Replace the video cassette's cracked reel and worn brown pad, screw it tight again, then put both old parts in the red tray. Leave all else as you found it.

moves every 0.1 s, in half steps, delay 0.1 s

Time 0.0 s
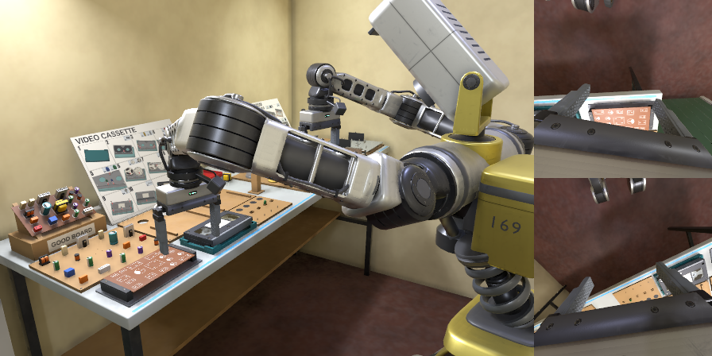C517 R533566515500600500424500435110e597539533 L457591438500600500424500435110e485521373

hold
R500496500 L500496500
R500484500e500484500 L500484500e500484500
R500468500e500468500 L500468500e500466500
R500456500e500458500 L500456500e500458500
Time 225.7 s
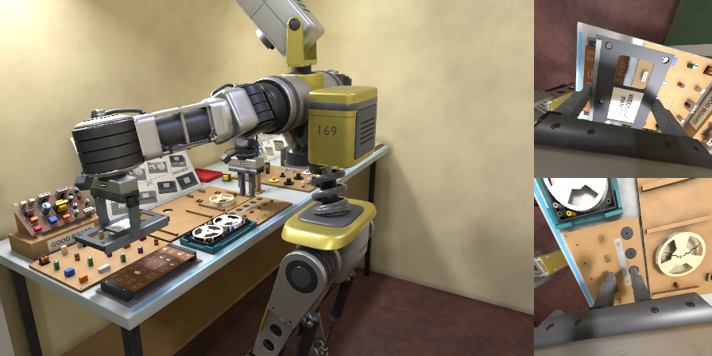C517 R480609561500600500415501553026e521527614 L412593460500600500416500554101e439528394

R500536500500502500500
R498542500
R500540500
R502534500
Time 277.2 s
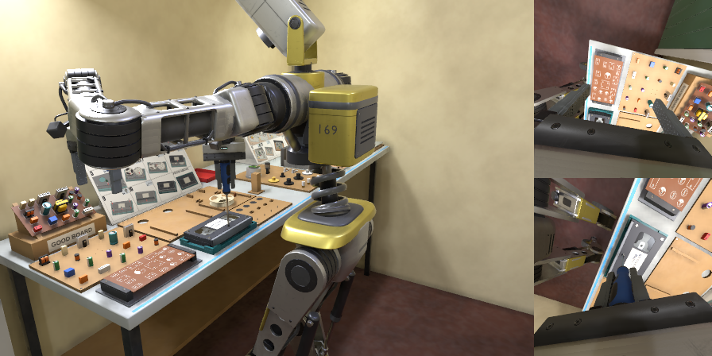C517 R469585510500600500400500501025e483533581 L406565455500600500416500554110e440525393

R500516502500526500500
hold
hold
R500516502502552500500
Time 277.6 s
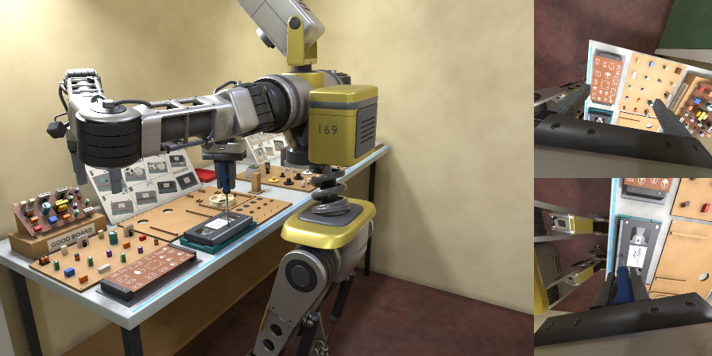C517 R469585510500600499402500521025e483534581 L406565455500600500416500554110e440525393

R500516502502602500500e502526496
R500516502500618500500
R500516502500618500500
R500516502500620500500
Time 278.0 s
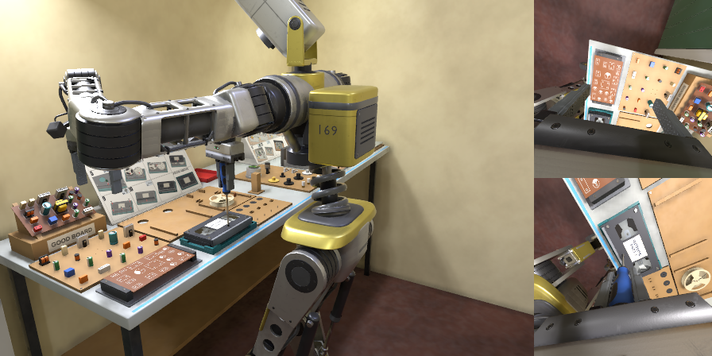C517 R469585510500600499448500586025e484538581 L406565455500600500416500554110e440525394

R498516502502620500500
R498516500502620500500e502514500
R500516500500614500500e500498500
R500500500500470500500e500500500
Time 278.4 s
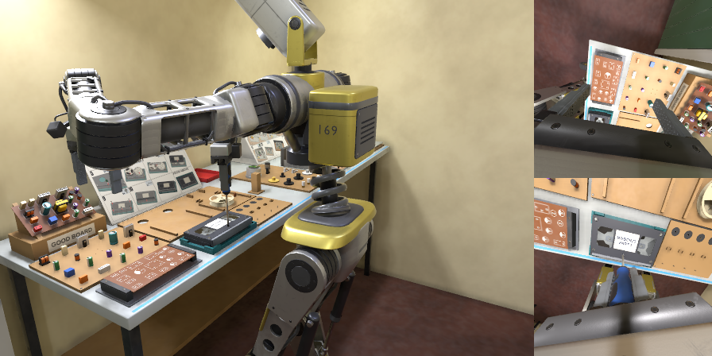C517 R469585510499600500533500594025e484539580 L406565455500600500416500554110e440525394

hold
hold
R500500500
R500500500500500500500
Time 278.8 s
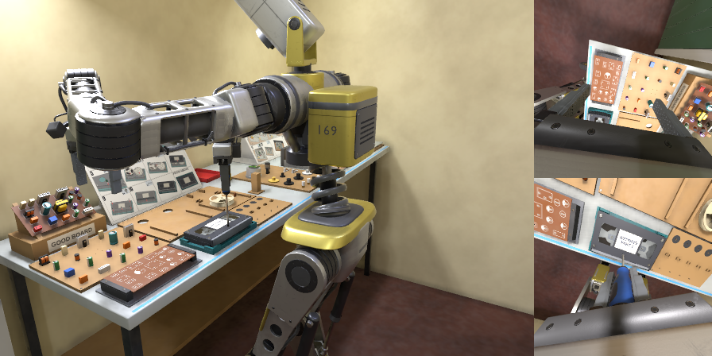C517 R469585510500600500500500600025e484540580 L406565455500600500416500554110e440525394

R500502500
R500510500
R500518500500514500500
R500518500500556500500
R500518500500594500500e502504502
R498518500500608500500e501498506
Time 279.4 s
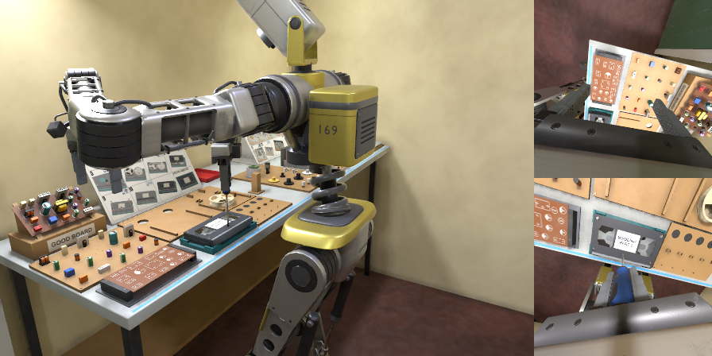C517 R469585510500600500527500596025e484539580 L406565455500600500416500554110e440525393

R498518500498598500500e504510502
R500518500500556500500e504514502
R500518500500518500500e503510504
hold
